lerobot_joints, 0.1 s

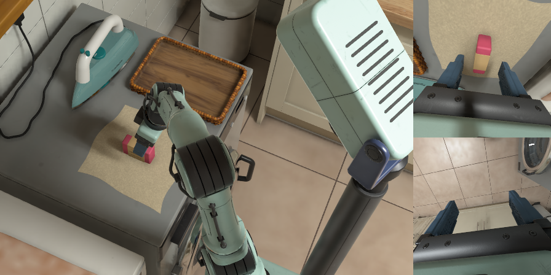R joints -38 5 -5 88 -21 91 32, 295 -105 266, 0 0 -100, 0 100 0, 94. L joints 42 -16 -1 124 -28 44 61, 140 475 94, 0 26 -97, -100 1 0, 65. Torso joints 280. Camera -514 88 1354, 49 17 -85, 41 -91 5
{"right_j1.pos": -37.6, "right_j2.pos": 4.6, "right_j3.pos": -4.5, "right_j4.pos": 87.5, "right_j5.pos": -21.0, "right_j6.pos": 91.5, "right_j7.pos": 31.7, "right_grip.pos": 100, "left_j1.pos": 42.0, "left_j2.pos": -16.1, "left_j3.pos": -1.1, "left_j4.pos": 123.9, "left_j5.pos": -27.5, "left_j6.pos": 44.1, "left_j7.pos": 61.1, "left_grip.pos": 69, "t1.pos": 279.5}

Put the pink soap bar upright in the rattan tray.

{"right_j1.pos": -37.6, "right_j2.pos": 4.6, "right_j3.pos": -4.5, "right_j4.pos": 87.5, "right_j5.pos": -21.0, "right_j6.pos": 91.5, "right_j7.pos": 31.7, "right_grip.pos": 100, "left_j1.pos": 43.3, "left_j2.pos": -11.9, "left_j3.pos": -2.2, "left_j4.pos": 125.6, "left_j5.pos": -29.6, "left_j6.pos": 37.8, "left_j7.pos": 62.5, "left_grip.pos": 69, "t1.pos": 279.5}
